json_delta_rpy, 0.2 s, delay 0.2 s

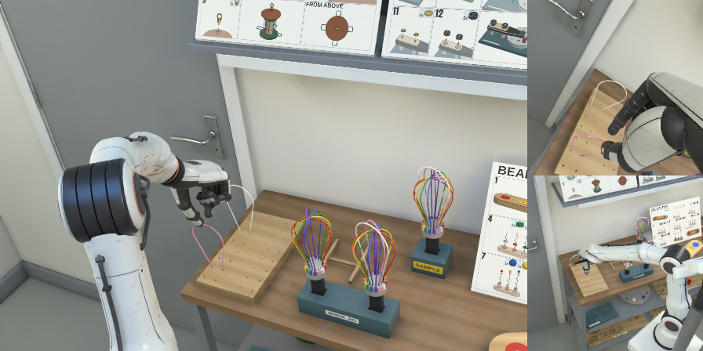R 632 87 183, 0 -1 -100, 91 -42 0, 3, tips 22 49 176, 22 83 179, 9 62 105, -14 57 93, -31 55 84. Base. Camera -477 -362 1098, 79 21 -57, 15 -98 -14

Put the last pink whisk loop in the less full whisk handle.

{}
